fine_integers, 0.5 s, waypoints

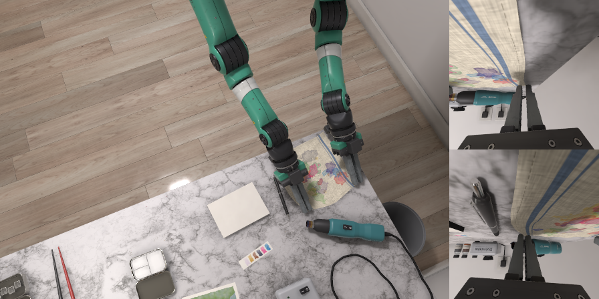R 619 -97 15, 82 12 -56, -10 99 7, 3. L 603 80 15, 82 4 -57, -10 99 -7, 7. Base. Camera 691 -378 989, -31 13 -94, 38 92 0
61896,-9677,1495,-682,21721,1265,311,60256,7966,1481,-1457,21712,-204,727,0,0,0

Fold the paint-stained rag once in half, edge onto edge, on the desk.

61664,-9064,1300,-659,21806,1318,0,60180,7329,1305,-1456,21725,-202,233,-2,-19,0
